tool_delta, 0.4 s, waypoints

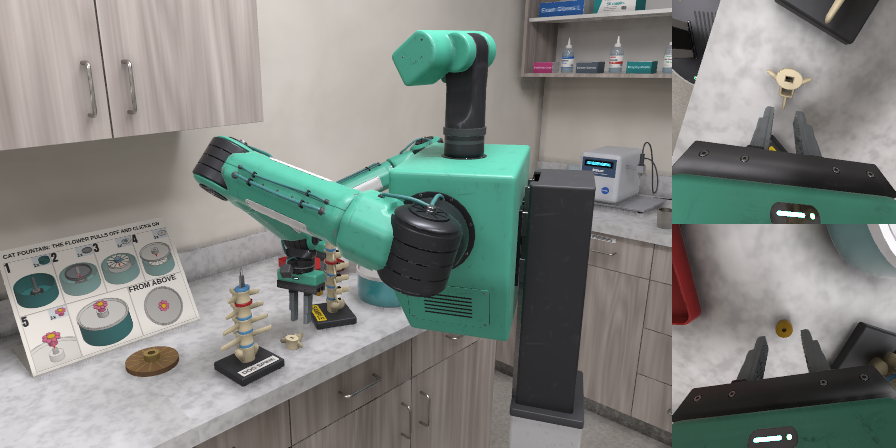R -69 623 1574, 0 100 0, 71 0 -71, 43. L -103 616 1294, -4 100 -8, -88 0 48, 26. Base. Camera 679, -1 28 96, 100 3 0

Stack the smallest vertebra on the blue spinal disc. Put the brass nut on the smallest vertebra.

R500500510500500500495 L500502510500500500500 B500500500
